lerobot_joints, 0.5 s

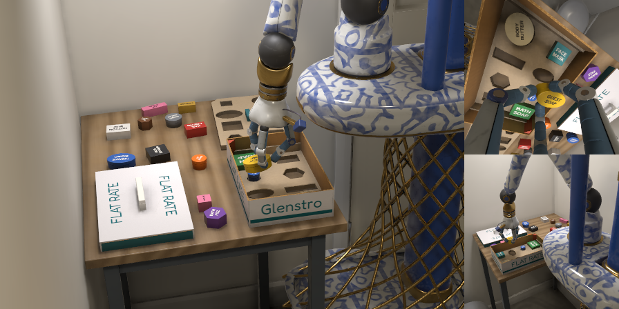R joints -39 29 4 126 -17 21 58, 358 244 107, 11 0 -99, 99 -1 11, 28, tips 0 -18 144, 22 9 145, -22 9 145. Torso joints 595. Base. Camera 656 1690 959, -13 -86 -50, -98 18 -5
{"j1.pos": -38.7, "j2.pos": 28.5, "j3.pos": 3.9, "j4.pos": 126.2, "j5.pos": -17.0, "j6.pos": 21.4, "j7.pos": 58.2, "grip.pos": 20, "thumb_x.pos": 0.0, "thumb_y.pos": -17.6, "thumb_z.pos": 143.9, "index_x.pos": 22.5, "index_y.pos": 8.8, "index_z.pos": 145.5, "middle_x.pos": -22.4, "middle_y.pos": 9.3, "middle_z.pos": 145.4, "t1.pos": 594.5, "forward.pos": 0.0, "left.pos": 0.0, "turn_left.pos": 0.0}

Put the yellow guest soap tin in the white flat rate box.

{"j1.pos": -61.1, "j2.pos": 26.4, "j3.pos": -15.6, "j4.pos": 137.2, "j5.pos": -26.1, "j6.pos": 5.0, "j7.pos": 72.6, "grip.pos": 9, "thumb_x.pos": 0.0, "thumb_y.pos": -17.3, "thumb_z.pos": 143.9, "index_x.pos": 12.0, "index_y.pos": 7.3, "index_z.pos": 142.0, "middle_x.pos": -12.4, "middle_y.pos": 8.0, "middle_z.pos": 142.3, "t1.pos": 594.5, "forward.pos": 0.0, "left.pos": 0.0, "turn_left.pos": 0.0}
